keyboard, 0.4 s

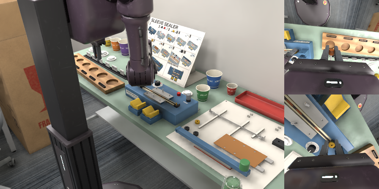R -40 698 1243, 0 100 -1, -100 0 -4, 21. L -257 588 1349, 0 100 -1, -64 0 77, 17. Base. Camera 779, -3 52 85, 100 6 0

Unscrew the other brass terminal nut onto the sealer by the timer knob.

R> d2 q31 x21 L> x17
